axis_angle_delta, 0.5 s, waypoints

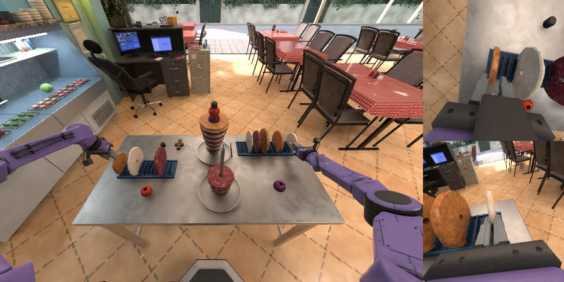R 733 -517 88, 93 1 -37, 1 -100 0, 9. L 586 511 155, 25 0 -97, 1 -100 0, 29. Base. Head 0 45. Camera 132 0 718, 71 0 -70, 0 -100 0

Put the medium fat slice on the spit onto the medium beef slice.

right position: -0.1 0.0 1.1; gripper: 0.6
left position: 0.0 0.0 0.0
base: 0.0 0.0 0.0
